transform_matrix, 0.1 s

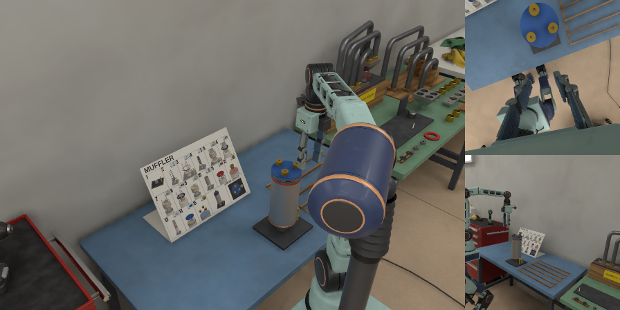R 306 -209 402, 0 0 -100, -10 -100 0, 52. Base. Camera -304 685 1144, 60 -56 -57, -68 -73 0
matrix: 0.995 -0.097 0.003 0.306 -0.097 -0.995 -0.005 -0.209 0.003 0.004 -1.000 0.402; gripper: 0.052
base: 0.000 0.000 0.000

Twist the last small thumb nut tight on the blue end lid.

done
